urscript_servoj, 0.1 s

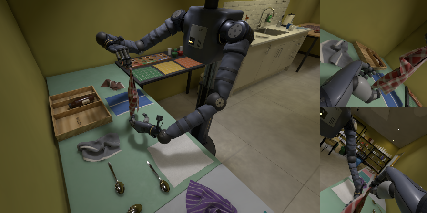R joints 51 26 -31 79 114 -89 -64, 521 -71 392, -14 56 -82, -21 79 57, 0, tips 13 42 125, 20 51 126, 3 51 126, -12 47 122, -28 49 109. L joints 29 18 -40 46 135 -59 -31, 536 38 124, -34 -93 -11, -94 34 0, 43, tips 15 -18 124, 21 -76 125, 4 -76 125, -13 -77 122, -27 -79 109. Torso joints 850. Base. Camera 820 684 732, -44 -66 -61, -84 54 2
servoj([0.8969, 0.4594, -0.5360, 1.3846, 1.9939, -1.5582, -1.1158]) # right
rq_move(255) # right
set_thumb([0.013, 0.042, 0.125]) # right
set_index([0.020, 0.051, 0.126]) # right
set_middle([0.003, 0.051, 0.126]) # right
set_ring([-0.012, 0.047, 0.122]) # right
set_little([-0.028, 0.049, 0.109]) # right
servoj([0.5107, 0.3120, -0.7010, 0.7991, 2.3598, -1.0376, -0.5411]) # left
rq_move(141) # left
set_thumb([0.015, -0.018, 0.124]) # left
set_index([0.021, -0.076, 0.125]) # left
set_middle([0.004, -0.076, 0.125]) # left
set_ring([-0.013, -0.077, 0.122]) # left
set_little([-0.027, -0.079, 0.109]) # left
set_torso([0.850])
set_base([0.000, 0.000, 0.0000])

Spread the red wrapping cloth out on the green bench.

servoj([0.8961, 0.4598, -0.5355, 1.3872, 1.9948, -1.5579, -1.1145]) # right
set_thumb([0.017, 0.062, 0.117]) # right
set_index([0.020, 0.039, 0.121]) # right
set_middle([0.005, 0.046, 0.123]) # right
servoj([0.5913, 0.2421, -0.7325, 0.6516, 2.3368, -1.1379, -0.5582]) # left
rq_move(140) # left
set_thumb([0.015, -0.017, 0.124]) # left
set_index([0.021, -0.077, 0.125]) # left
set_ring([-0.013, -0.076, 0.122]) # left
set_base([0.000, 0.000, 0.0004])
